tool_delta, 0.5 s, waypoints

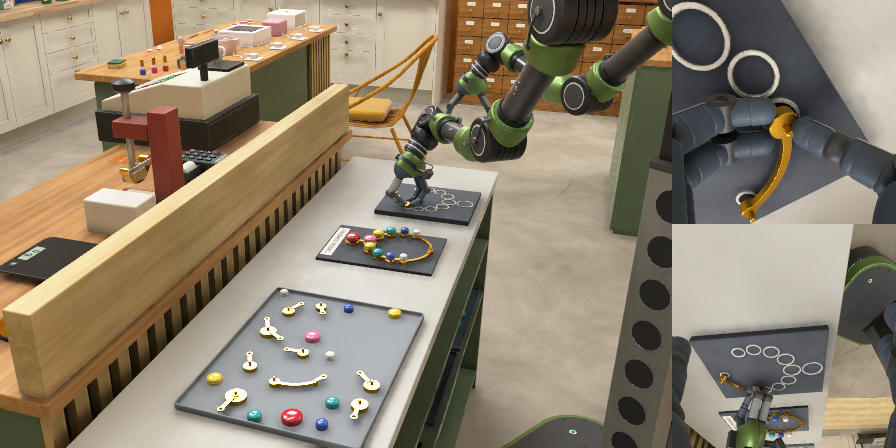R 391 615 2106, -8 97 -25, 95 0 -32, 126, tips 0 -75 146, 12 74 147, -12 74 147. L 190 767 1839, -5 100 -3, -86 -6 -50, 9, tips 0 13 130, 12 -13 130, -12 -13 131. Base. Camera 1608, 0 41 91, 100 0 0

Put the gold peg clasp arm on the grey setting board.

R499499500 L500500499500500500496t500498499i500502499m500503498 B500500500
